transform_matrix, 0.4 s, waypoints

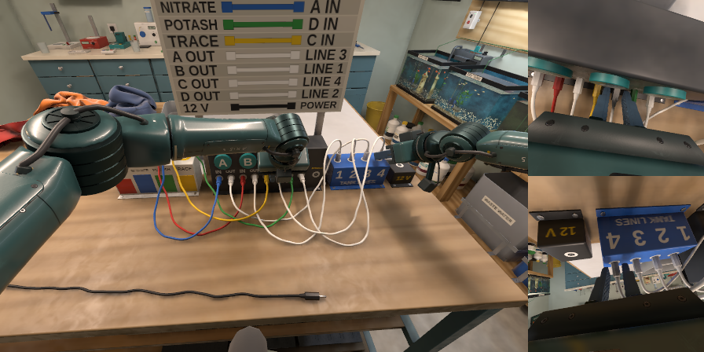R 637 -366 942, 75 20 -63, -26 97 0, 22. L 591 -71 913, 49 0 -87, 0 -100 1, 22. Base. Camera 115 -5 1299, 78 -4 -62, -6 -100 0
right matrix: -0.604 -0.258 0.754 0.637 -0.165 0.966 0.199 -0.366 -0.780 -0.004 -0.626 0.942; gripper: 0.022
left matrix: 0.870 0.002 0.494 0.591 0.004 -1.000 -0.004 -0.071 0.494 0.006 -0.870 0.913; gripper: 0.022
base: 0.000 0.000 0.000

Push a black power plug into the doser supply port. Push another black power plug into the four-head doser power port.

right matrix: -0.604 -0.257 0.754 0.584 -0.164 0.966 0.198 -0.374 -0.780 -0.004 -0.626 0.986
left matrix: 0.869 0.002 0.494 0.557 0.005 -1.000 -0.004 -0.070 0.494 0.006 -0.869 0.970
